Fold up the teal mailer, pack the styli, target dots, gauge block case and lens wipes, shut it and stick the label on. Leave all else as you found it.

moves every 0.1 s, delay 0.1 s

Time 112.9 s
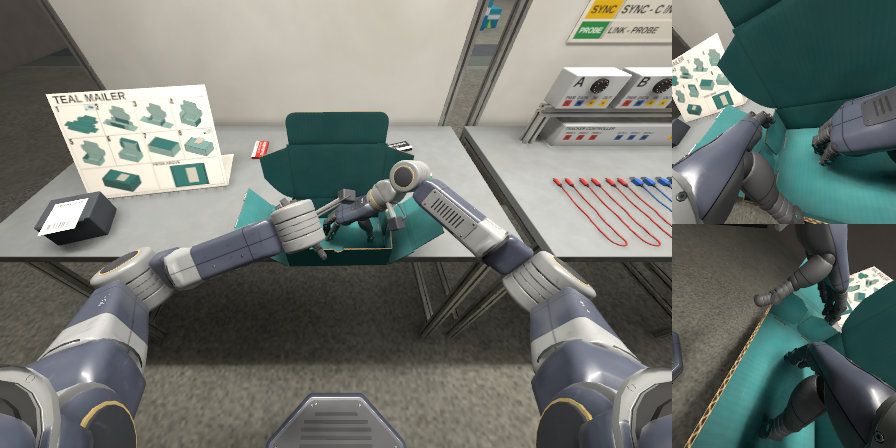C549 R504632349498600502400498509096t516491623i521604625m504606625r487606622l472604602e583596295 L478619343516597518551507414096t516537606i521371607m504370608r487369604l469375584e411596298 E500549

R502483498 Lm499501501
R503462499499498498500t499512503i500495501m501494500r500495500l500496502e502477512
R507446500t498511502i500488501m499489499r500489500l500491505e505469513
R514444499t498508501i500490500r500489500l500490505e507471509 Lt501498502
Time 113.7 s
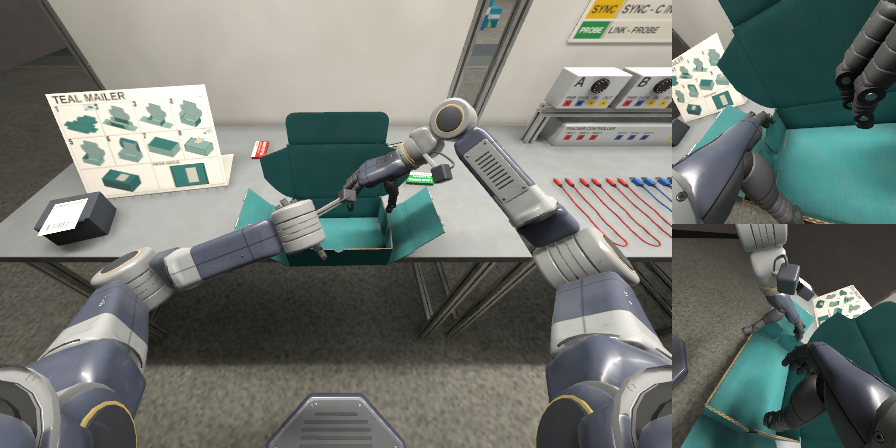C549 R517600349494600501400493506074t515503625i521591625m504591625r487591622l473591608e590583297 L478619343516597518551507414096t515536606i521371607m504369608r487369604l469375584e411596297 E500549

R550470500500498511500t501517500i500488500m500494500e518499485 Lt500499501
R551476500500498511500t500502500i500499500m500499500e516500485
R555489500500498513500t500512500i500495500m500496500e515505483
R558500500500498516500t499493499i500505500m500502500 Lm500503501
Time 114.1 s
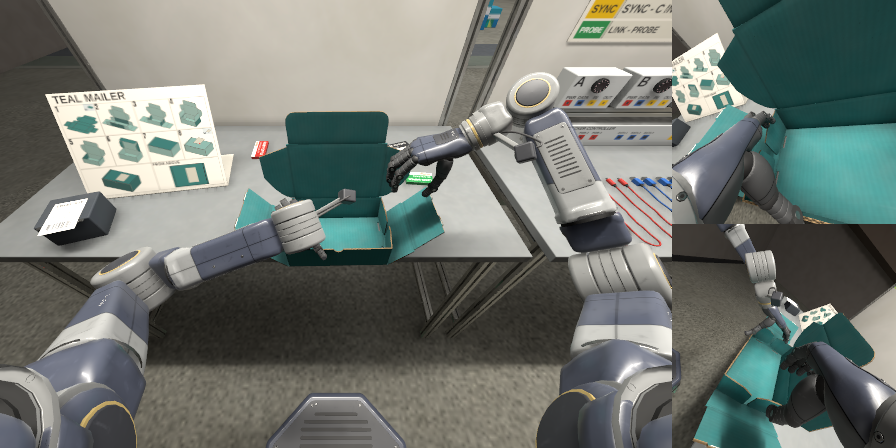C549 R539588349476597502403476503061t515510625i521585626m504587625r487590622l473591608e598582290 L478618343516597518551508414096t515536606i521371607m504369608r487369604l469375584e411596297 E500549

R559507501499498517500
R559509501499498517500
R556512500500497517500
R546517500500498515500e501494503
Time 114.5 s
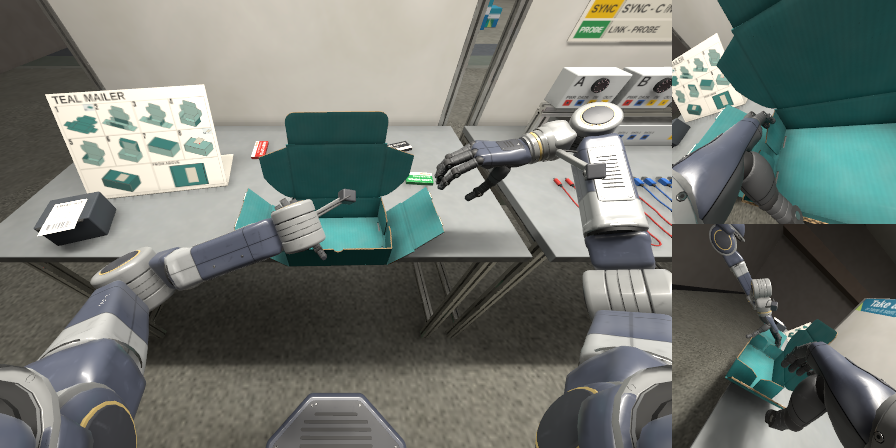C549 R565590349451587500413451500068t514505624i521589626m504589625r487590622l473591608e602586284 L478619343516597518551507414096t515536606i521371607m504370608r487369604l469375584e411596297 E500549

R522529500500499509500
R500540500500499503500
R489546500500499501500
R486544500500500502500
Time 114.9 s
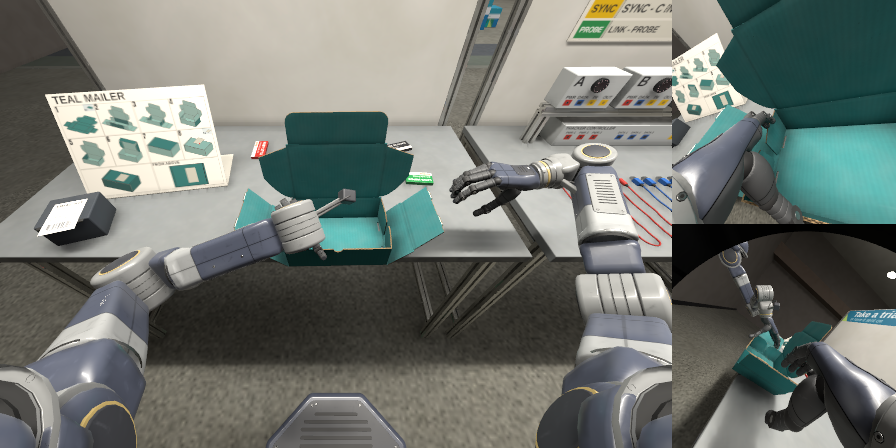C549 R572604349440580500420440498069t514505624i521589626m504589625r487590622l473591608e601589283 L478619343516597518551507414096t515536606i521371607m504370608r487369604l469375584e410596297 E500549

R480534499499500504500
R474520498500500504500
R471501499500500504500e494514494 Lm499501502
R470486499500500504500e496509496
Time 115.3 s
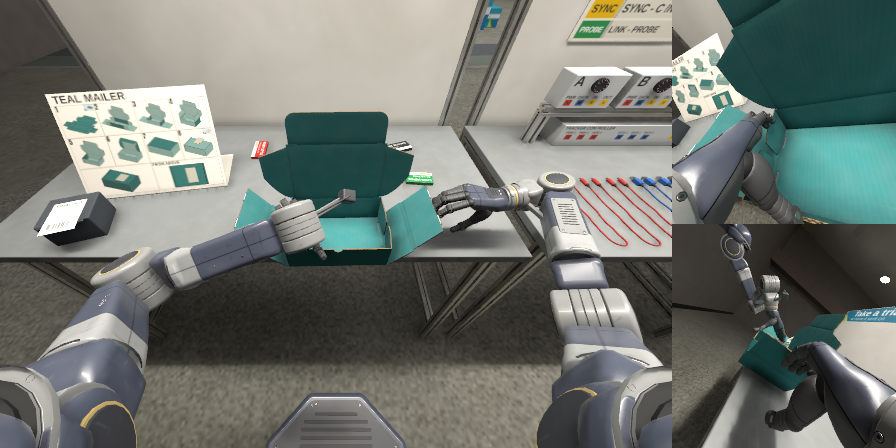C549 R563616349436576499424436498069t514505624i521589626m504589625r487589622l473591608e596598282 L478619343516597518551507414096t515536606i521371607m504370608r487369604l469375584e411596297 E500549

R469482499500500505500
R468484498500500506500 Lm500502501
R467488498500500507500
R466491499500500507500
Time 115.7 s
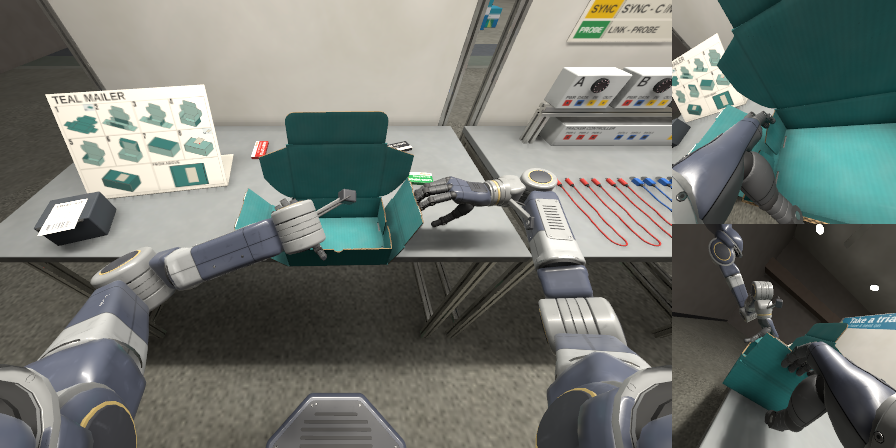C549 R549609349430571499429430498069t514505624i521589626m504589625r487589622l473591608e593603280 L478619343516597518551508414096t515536606i521371607m504369608r487369604l469375584e411596297 E500549

R465495499500500507500e489512498 Lt501499500
R467498499500500505500m500499500r500499500 Lm500503501
R474501499500501500500
R480503499500501495500t501503500r500499500l500499500 Lm500503501
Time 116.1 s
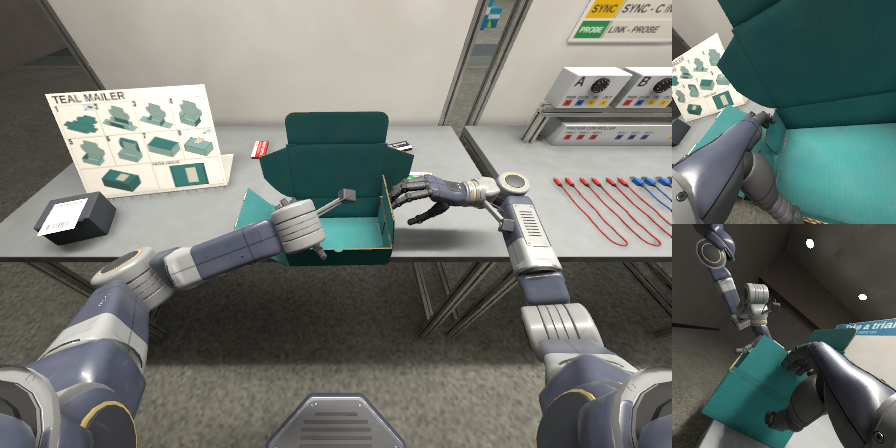C549 R535607349424565499435424499068t514505624i521588626m504588625r487589622l473591608e589609279 L478618343516597518551507414096t515537605i521371607m504370608r487369604l469375584e411596297 E500549

R483504498500500493500t501501500i500499500 Lt501499502
R485505499500500492500t500503500i500497500m500497500r500497500l500497501 Lm500502502
R487505499501500490500t500508500
R489505499500500489500t501518499i500492500m500495500r500496500l500496500 Lt501499501
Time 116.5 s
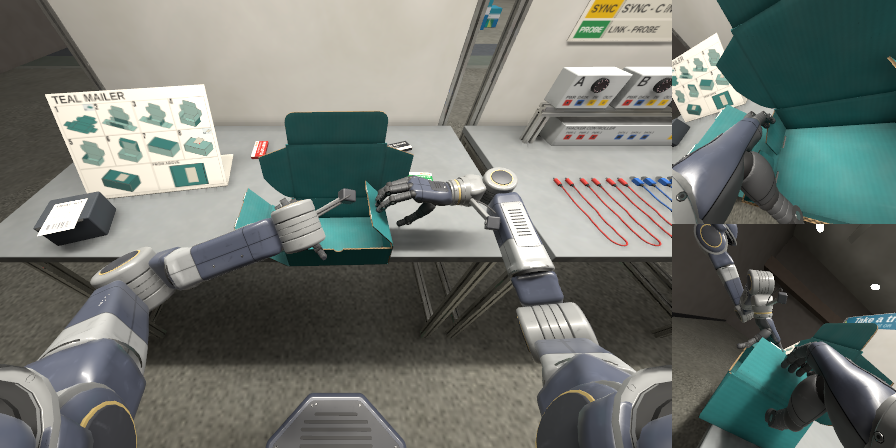C549 R528609349432573499427432499065t515507624i521587626m504587625r487587622l473589609e587609280 L478618343516597518551507414096t515536606i521371607m504370608r487369604l469375584e411596297 E500549

R490506499500500489500t502530495i500484499m500491499l500497500
R491506499500500488500t502528494i500483498m500489499r500496500l500497500
R493506499501500486500t499487501i500501500m500499500e506488507
R493506499501500485500t499479504i500505501m500501501r500496500l500497500 Lt501499500
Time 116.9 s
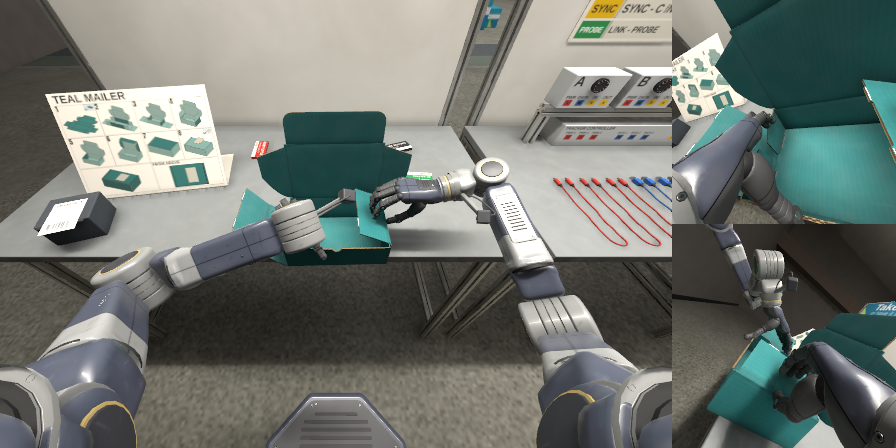C549 R525612349446584499416446499027t516533621i521573625m504577624r487583622l473585609e588607282 L478619343516597518551508414096t515536607i521371607m504369608r487369604l469375584e411596297 E500549

R493507499500500484500t499475503i500508501
R493507499500500484500t500495500i500503500m500498500r500497500l500497500
R495507499501500484500t500503500i500499500
R496508499501500484500t500506500i500497500r500498500l500498500
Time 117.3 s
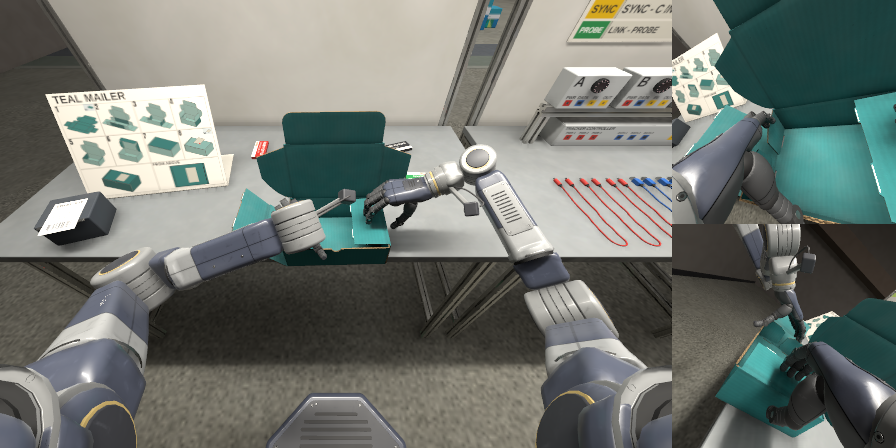C549 R524615349467594500406467499052t515512624i521580625m504577625r487579622l473581609e590601285 L478619343516597518551507414096t515536606i521371607m504369608r487369604l469375584e411596297 E500549

R496509500500500484500t500510499i500495499m500498500
R496510500500500486500t501514498i500492499m500496500r500494500l500494500
R498514499500500488500t500506499i500497499m500498500
R500516499500500491500t500499500i500500501e500494504 Lm500503501
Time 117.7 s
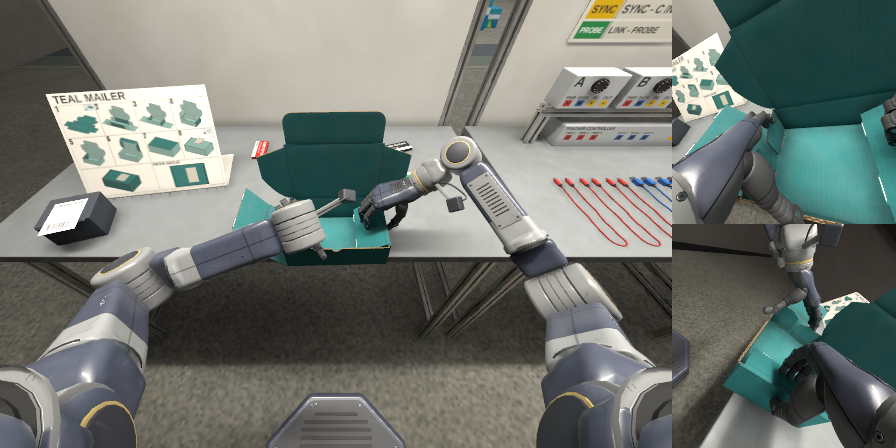C549 R523619349489599500401489498035t516524623i521573625m504575624r487575622l473577609e590596289 L478619343516597518551507414096t516536606i521371607m504369608r487369604l469375584e411596297 E500549

R501515500500500493500i500502501
R502513500500500493500t500502500i500497500m500496500r500498500l500496500
R501512499500500492500 Lt500500501
R501510499500501490500
